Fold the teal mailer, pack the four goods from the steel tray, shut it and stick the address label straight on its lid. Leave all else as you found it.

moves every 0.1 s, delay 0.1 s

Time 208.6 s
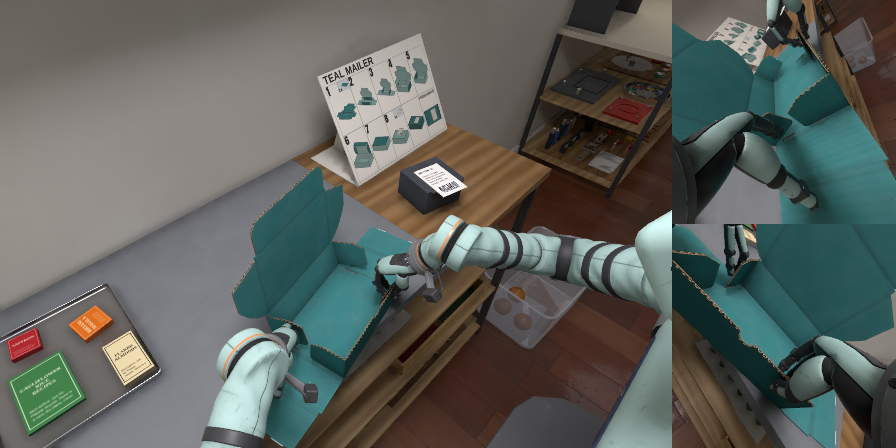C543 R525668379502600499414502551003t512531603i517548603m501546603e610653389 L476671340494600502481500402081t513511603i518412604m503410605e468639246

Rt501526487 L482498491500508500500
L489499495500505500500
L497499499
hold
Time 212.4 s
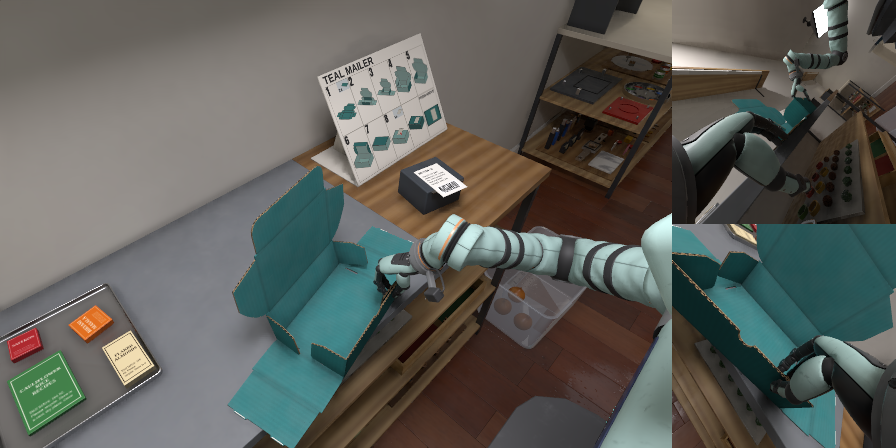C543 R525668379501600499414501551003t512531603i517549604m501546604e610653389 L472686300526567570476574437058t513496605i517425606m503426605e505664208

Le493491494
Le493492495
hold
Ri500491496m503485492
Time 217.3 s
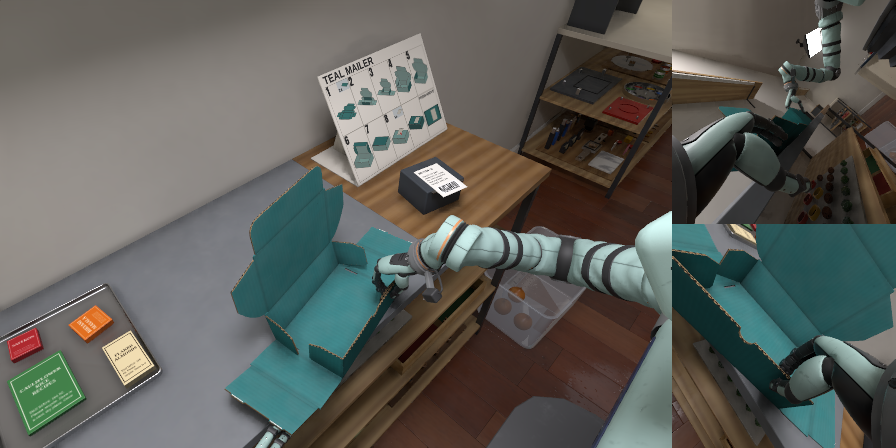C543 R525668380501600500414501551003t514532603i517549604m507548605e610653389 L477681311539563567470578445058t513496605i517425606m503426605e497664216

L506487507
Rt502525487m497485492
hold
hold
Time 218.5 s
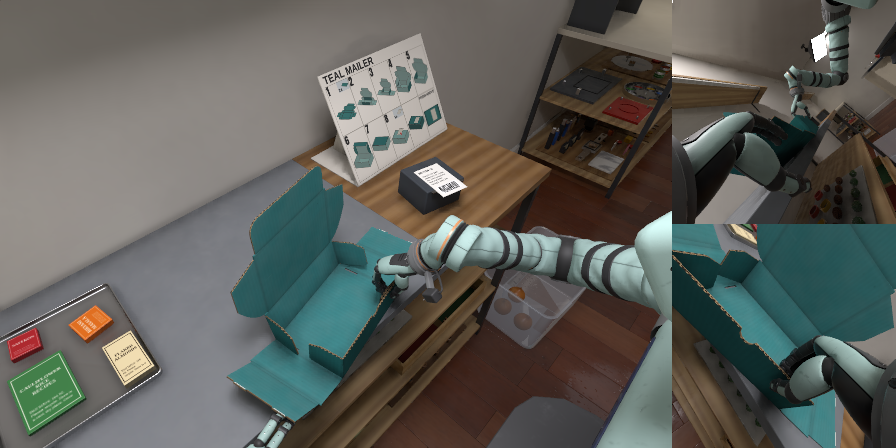C543 R525668379501600499414501551003t513532603i517550604m505547605e610653389 L478678313539561569471579447059t513496605i517425606m503425605e488654212

hold
L505486506498500502500e498499501
L509473512495500503500e497498502
L511470516495500503500e496499505
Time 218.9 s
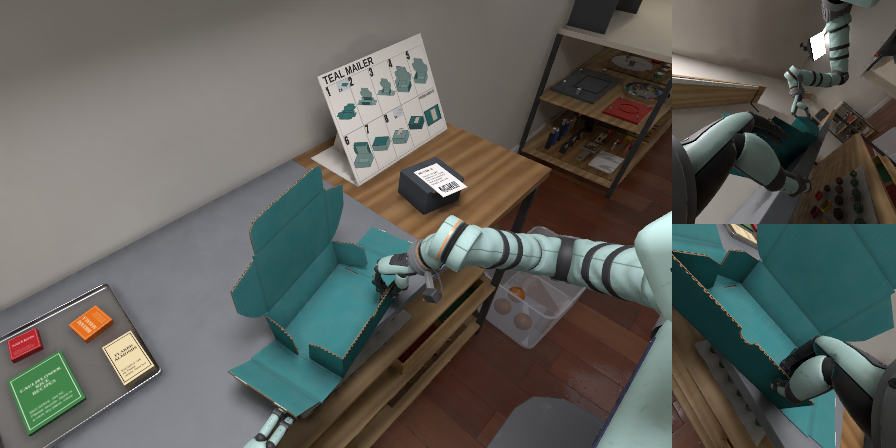C543 R525668379501600499414501551003t513532603i517550604m505547605e610653389 L480673315538564567469577444058t513496605i517425606m503425605e487653212

L512471519496500503500e495501510
L514473523497500502500m500499501
R502504499 L516475528498500501500
L517481529
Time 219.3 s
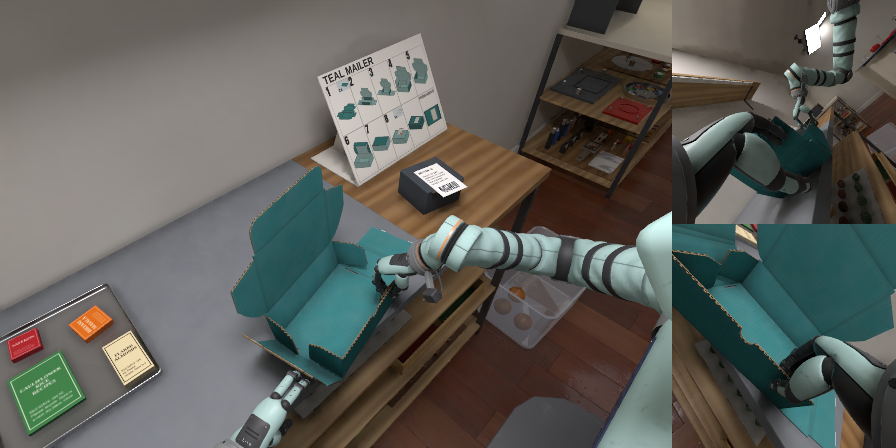C543 R525668379501600500414501551003t513533603i517550604m505547605e610653388 L485662325536569563467573440058t513496605i517425606m503426605e483652218

L516486526
R501504500t504524487m500485491 L510492516
L504496505
R501503500
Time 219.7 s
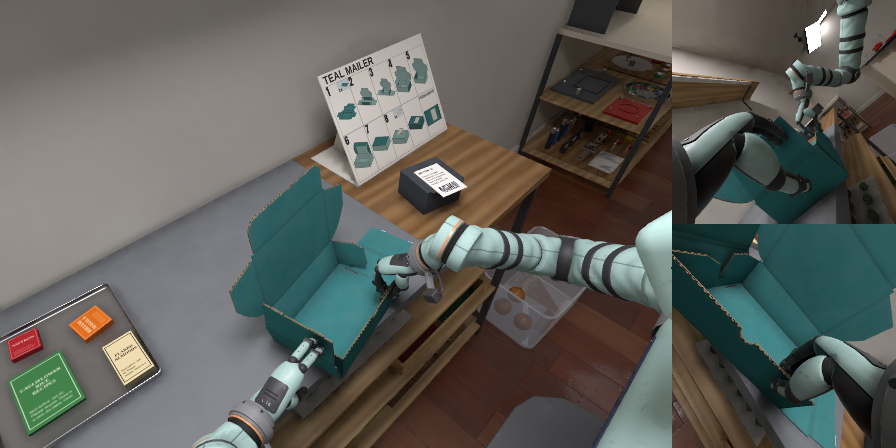C543 R525668379501600499414501551003t513532603i517549604m502547604e610653388 L489658333536569563467573440058t513496605i517426606m503425606e480652223

Lm500501500
R502503500m503487493
L502498502i501498499
L504493509500502500500
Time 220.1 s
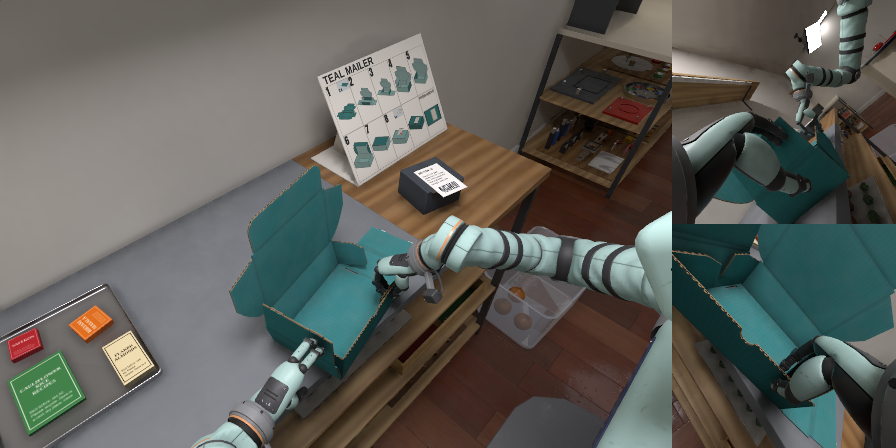C543 R525668379501600499414501551003t513532603i516549603m500546604e610653388 L489658333536569563467573440058t513496605i517427606m503425606e480652223

L507489517500504500500
R501504501 L508492518
L509497516i500498500
L509500515
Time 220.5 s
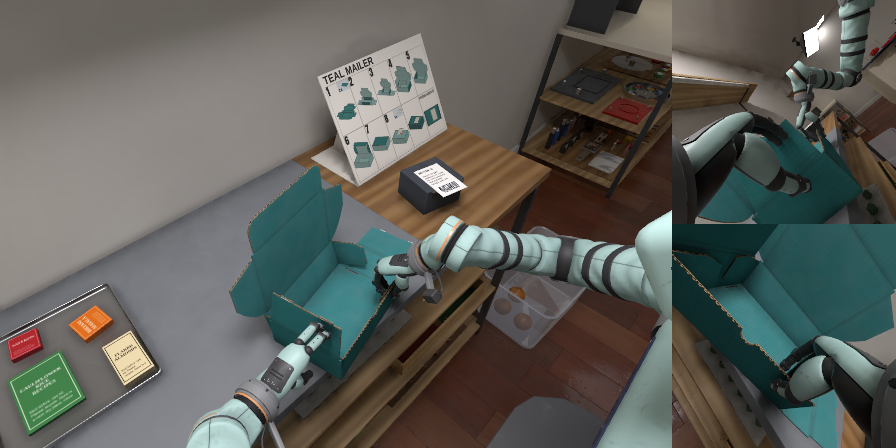C543 R525668379501600499414501551003t513532603i516549603m501547604e610653388 L492655340538569562465573441058t513496605i518426605m503426606e478651230

L509502515
L508505515m500499500
L507507513
Rt503525488 L505504508i499500500
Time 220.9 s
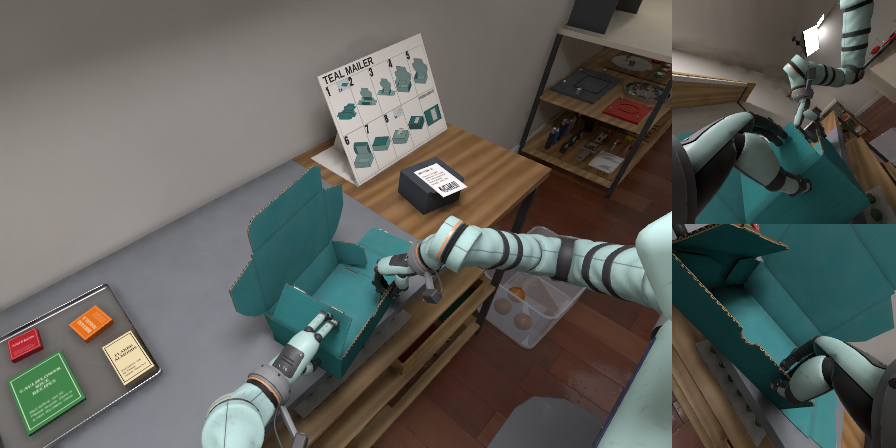C543 R525668379501600499414501551003t513532603i516549603m501547604e610653388 L495658345538568562465573441058t513496605i518424605m504427605e478654236

Lm500498500
Li500501500m500497500
hold
hold
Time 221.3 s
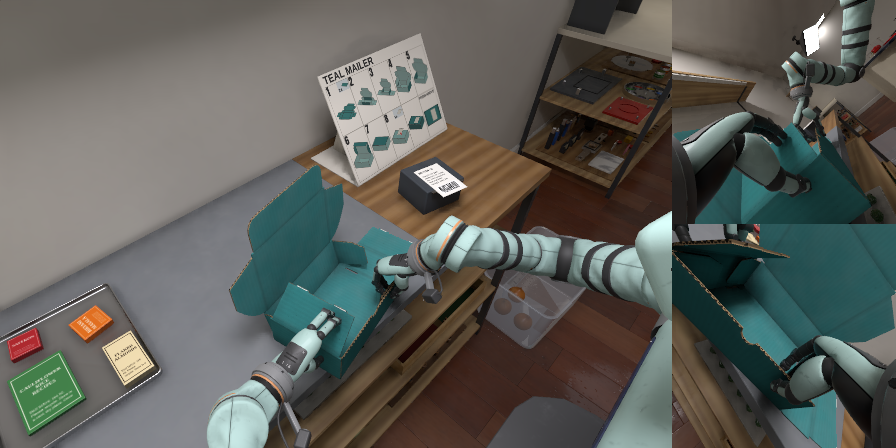C543 R525668379501600499414501551003t512532603i516549603m501547604e610653388 L495658346538568562465573441058t513496605i518425605m504426605e478654236

L503504505498501502500
L505508509495501504500m500498501
L506508509490500506500
L505507508487500508500m499498501
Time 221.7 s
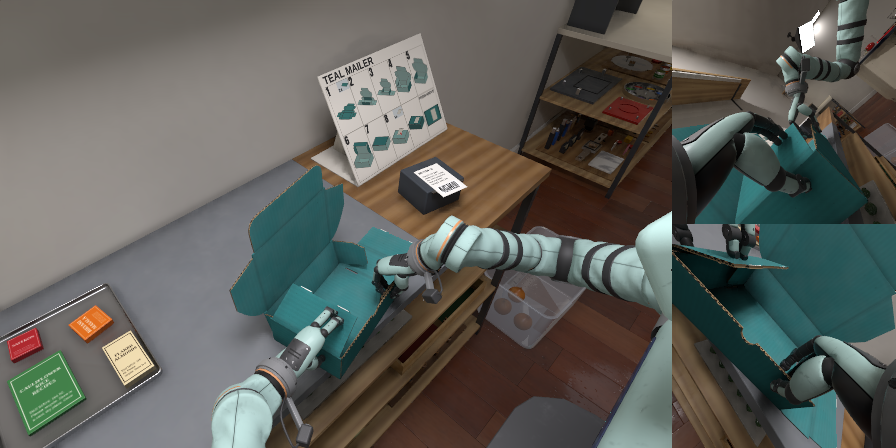C543 R525668379501600499414501551003t512532603i516549603m501547604e610653388 L497661348535575556461566436059t513496605i518425605m504424605e476651239

Rm504486492 L503508506487500508500e481474511
L502510504490500507500m499500500
L501511504493500505500t500497500i500504501m500501500
L501511503495500503500t500493500i500506501m500503500
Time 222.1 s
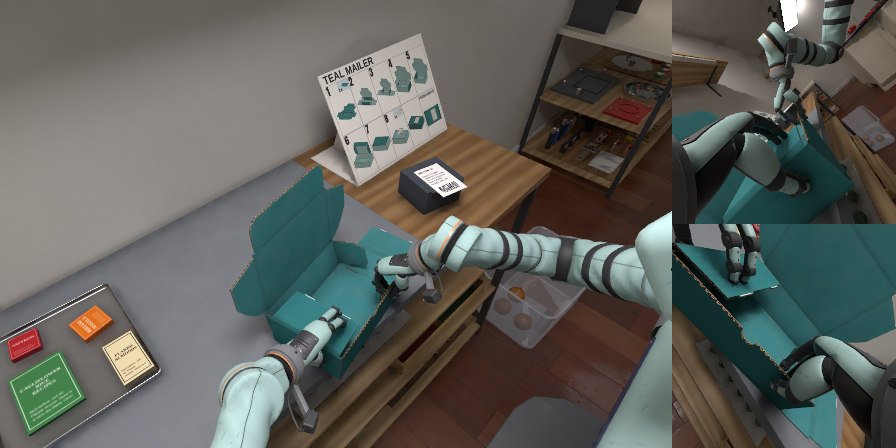C543 R525668379501600499414501551003t512532603i516549603m501547604e610653389 L497665350527585544455552427060t513497605i518425605m503423605e470643243

R502504500 L502508502
Li499505500
hold
Lt501497500
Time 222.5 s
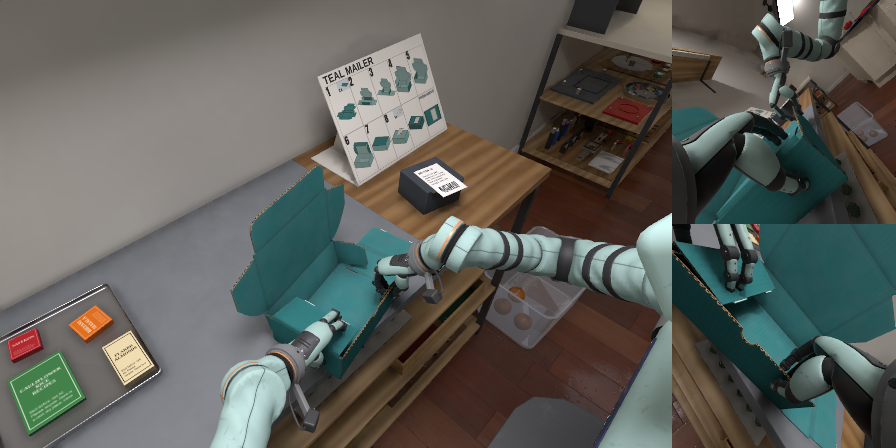C543 R525668379501600500414501551003t512532603i516549603m501547604e610653388 L497667350527586543455550427056t513494605i518427605m503424605e470643244

Lt501496500
L501504502497500502500
L501505502495500503500
L502505502494500503500
Rt502524488 L501505502494500504500m501502500
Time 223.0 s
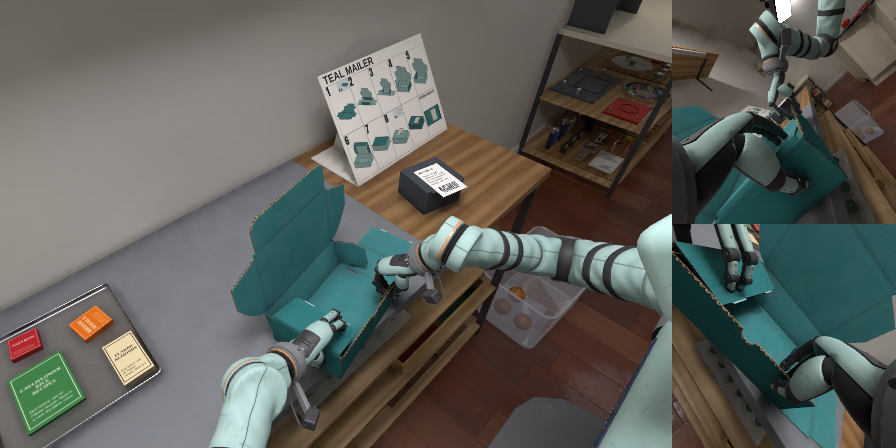C543 R525668379501600500414501551003t512532603i516549603m501547604e610653388 L497667350525588540454547425056t513494604i518427605m503424605e468640245

L501506502494500504500
L501507502493499504500m500503500
L501508502493500504500t500497500m500502500
L501509502493500505500
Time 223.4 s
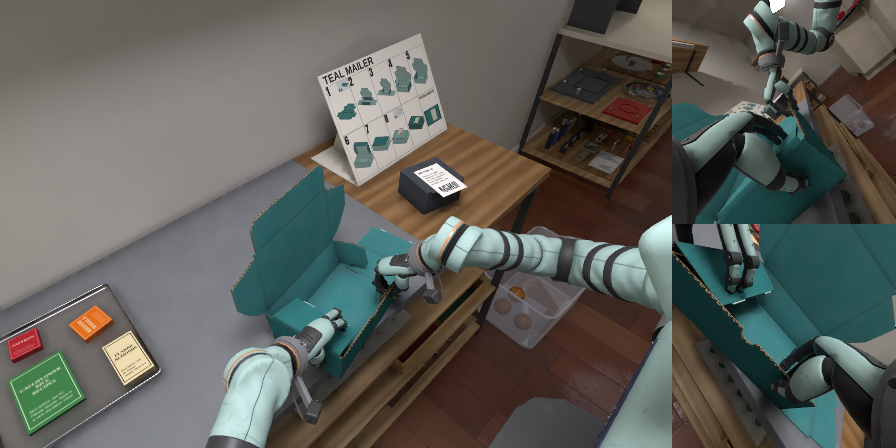C543 R525668379501600500414501551003t512532603i516550603m501547604e610653388 L497667349521592534452540422055t513492605i518426605m503424605e467637247

L501510502492500505500
L501511503491500505500
L501512503491500505500
L500513502492500505500
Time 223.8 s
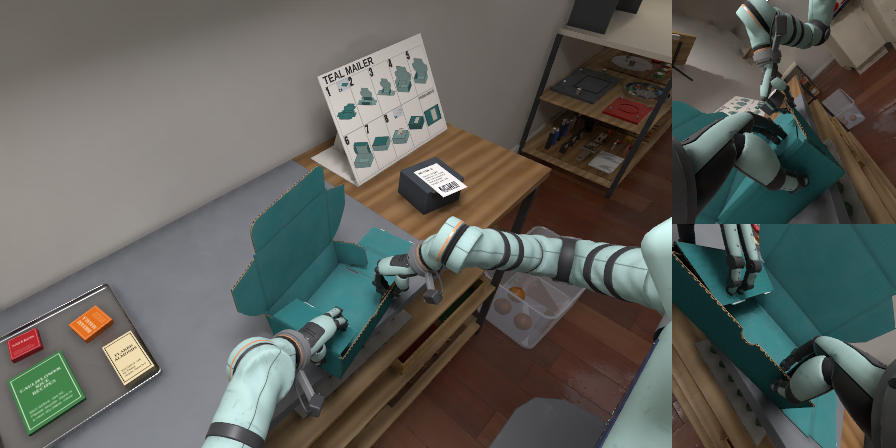C543 R525668379501600500414501551003t512532603i516550603m501547604e610653388 L497666350517595528450532419055t513491605i518425605m503423604e465633250

L500513502493500504500
hold
hold
L500511501497500501500
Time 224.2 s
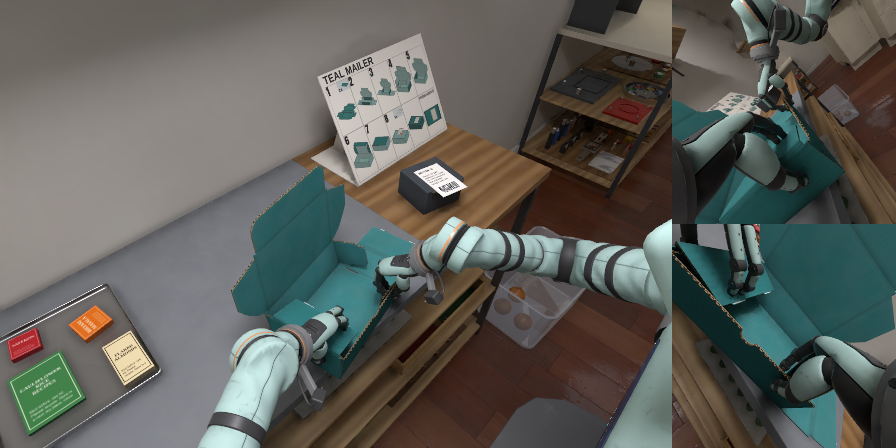C543 R525668379501600500414501551003t512532603i516549603m501547604e610653388 L497666350515596525450529418055t513491605i518424605m503422604e465632251

L500508501499500500500t499500500i500506501m500504501
L500505502500500500500t500502500i500504501
L500502502501500499500t500503500i500503501m500505501
L500500501502500499500
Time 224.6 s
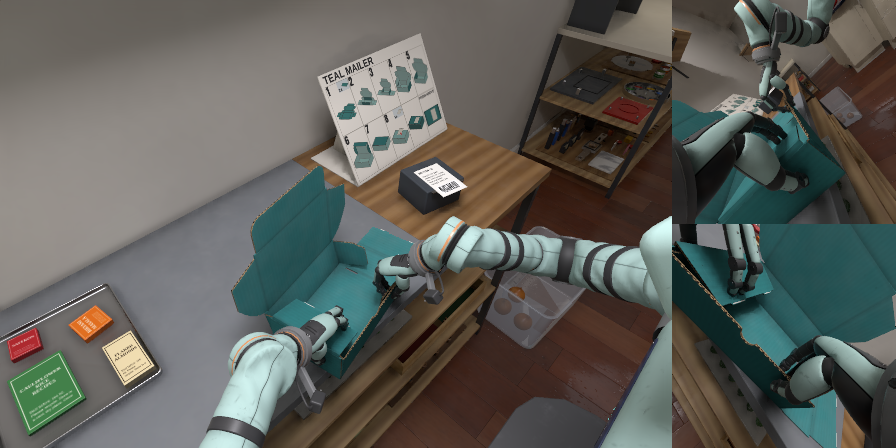C543 R525668379501600499414501551003t512532603i516549603m501546604e610653388 L497666350517594528451533420055t513492605i518425605m503423604e465634249

L500497500502500498500m500505501
L500495500503500498500t500499500m500501501
Rm503485492 L501494500504500498500t500494500i500503500m500501500
L501495500t500492500i500504500
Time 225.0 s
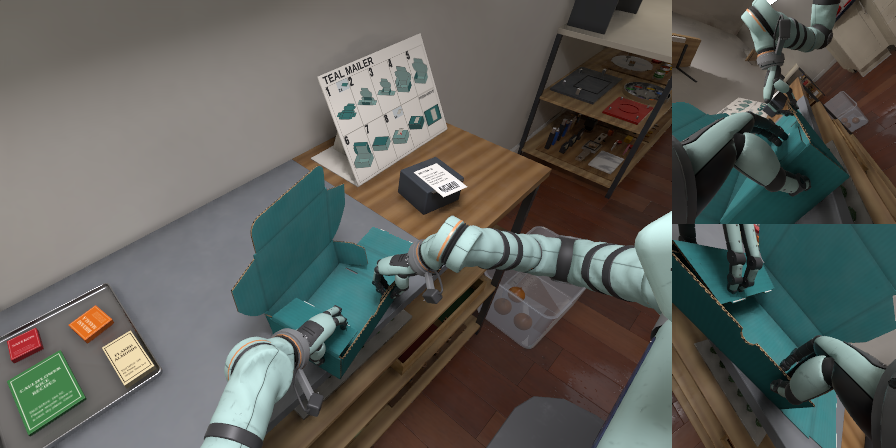C543 R525668379501600499414501551003t512532603i516549603m501546604e610653389 L497665350520592533452538421056t513495605i518427606m503426606e466635247

hold
Lt500492500m500501500
Rt501525488m499486492 Li500503500m500501500
Rt500521490i500492497m499489494
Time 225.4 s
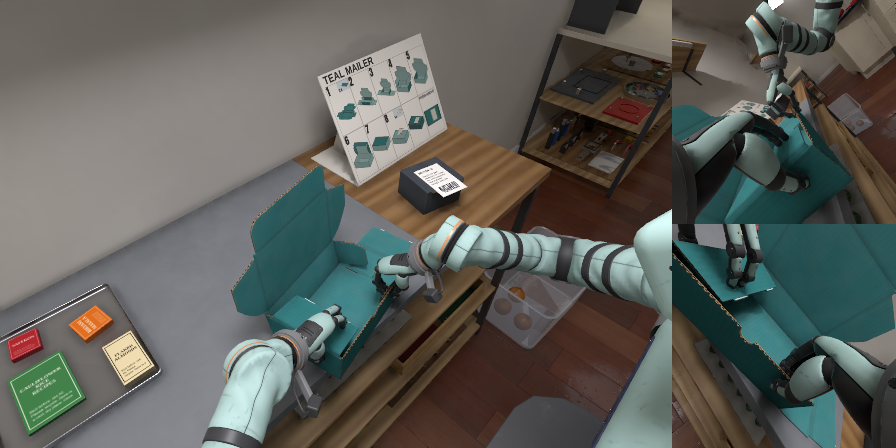C543 R525668380501600500414501551003t513532603i517549603m505547604e610653389 L497664350521592534452540422052t513493605i518429606m503427605e466635247

Rt499514495i501502500m499492496
Rt499493503i501526502m499508501
Rt498460500i501545495m499537499
Rt499444491i500551488m499558490
Rt500451487m499553485 Li500504500m500502500
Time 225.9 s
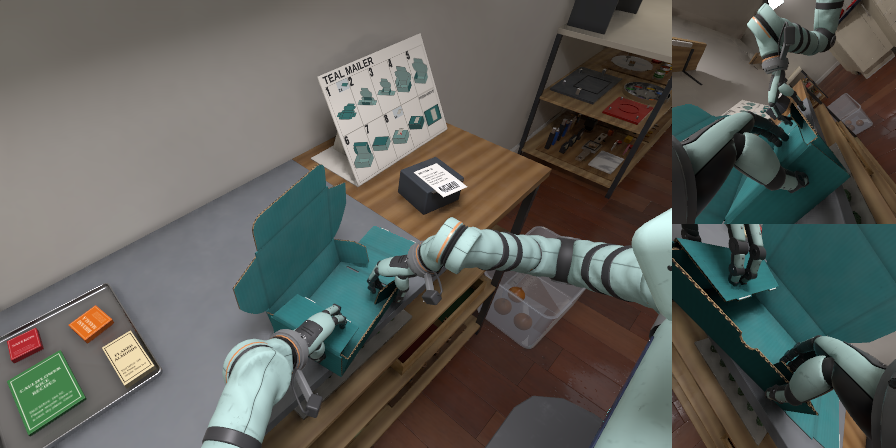C543 R525670380502600499414502551071t511501605i518590601m504580605e611654388 L497664350521592534452540422049t513490605i518429606m503427605e466635247

Rt501471486 Lt500495500
Rt501486490i500509494 Li500505500m500503500
Rt501493494
Lt500495499
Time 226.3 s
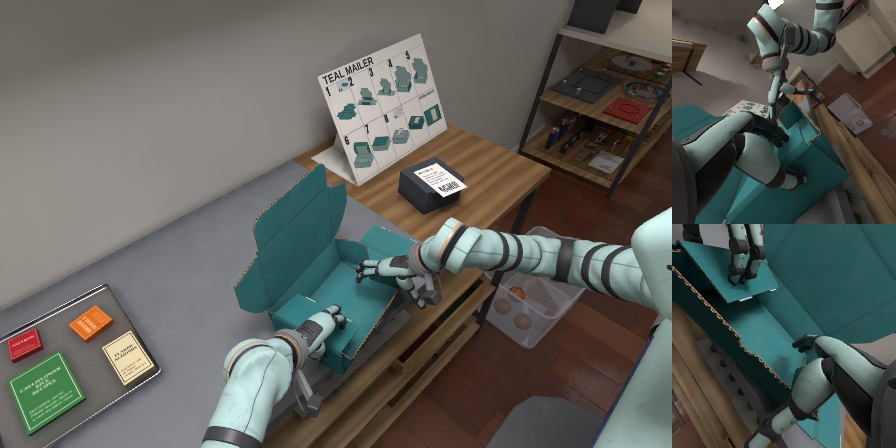C543 R525670379502600499414502551080t513471591i518609591m503611591e611654388 L497664350521592534452540422046t513488605i518431606m503429605e466635247

hold
Rt500499499 Lt500497500i500502500
Lt500499500
Li500501500
R500496501498500503500
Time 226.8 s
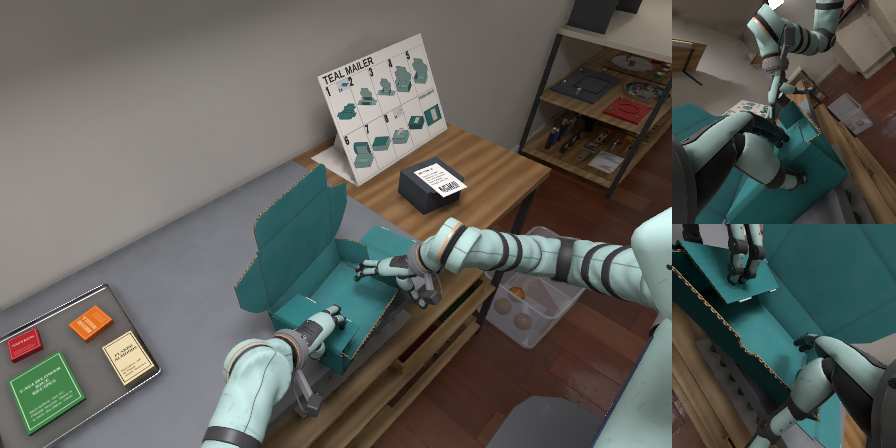C543 R525670379502600499414502551080t513469589i518610590m503611591e611654388 L497664350521592534452540422045t513488605i518431606m503430605e466635247

R499493502496501506500 Lt500499500m500499500
R499492502495501507500
R499492503495501508500
R499492503494501509500 Lt501500500
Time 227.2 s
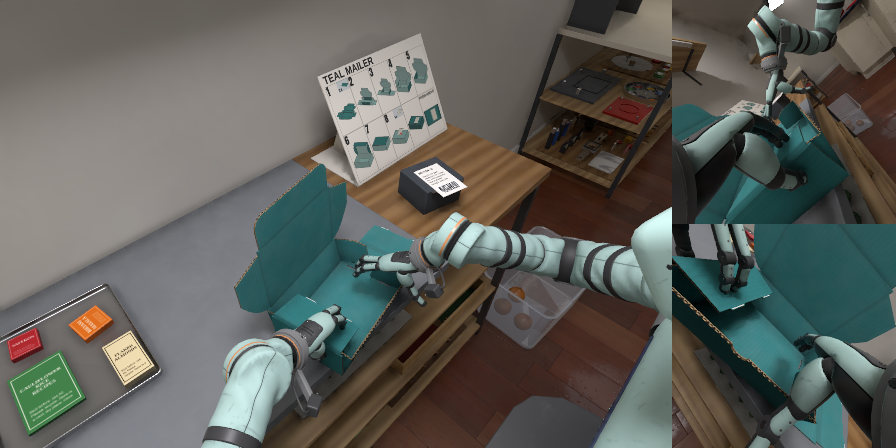C543 R524667380493600493415498552080t513469589i518610590m503611591e614655388 L497664350521592534452540422046t513489605i518431606m503429605e466635247

R499492503493501510500 Lm500501500
R500492503493502510500
R500492503493502510500 Li499501500
R499494504493501510500
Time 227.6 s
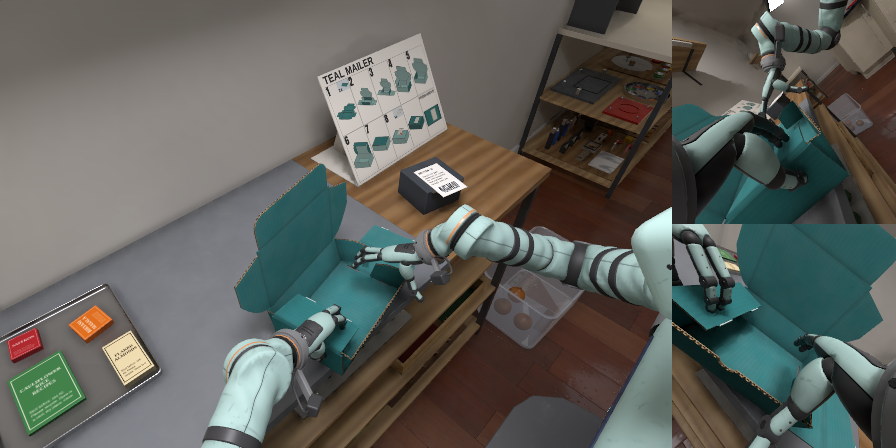C543 R523664381479596483417491555080t513469589i518610590m503611591e619657386 L497664350521592534452540422047t513489605i518431606m503429605e466635247

R499496504492501511500 Lt500499500
R499497504491500511500
R500497505491499510500 Li500501500
R501498506491498510500
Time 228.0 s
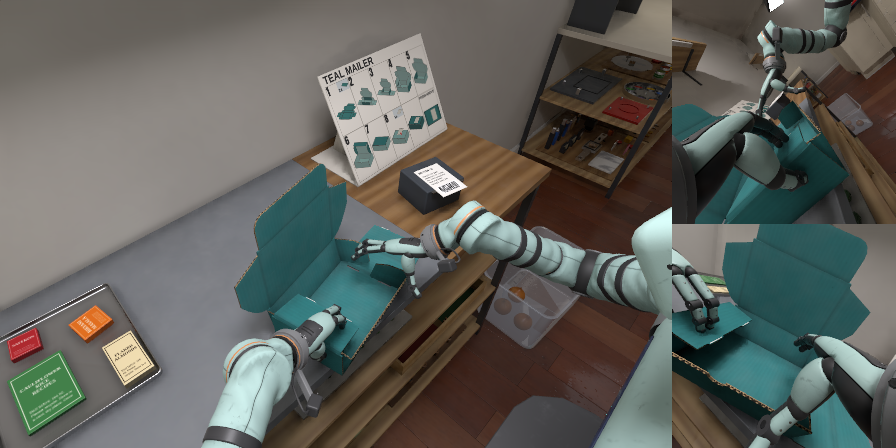C543 R522662383464589471419486556080t513469589i518610590m503611591e624660383 L497664350521592534452540422047t513489605i517431606m503429605e466635247

R502498506490498510500
R503498507490498510500 Lt499500500
R503498508491498510500
R503499508491499510500
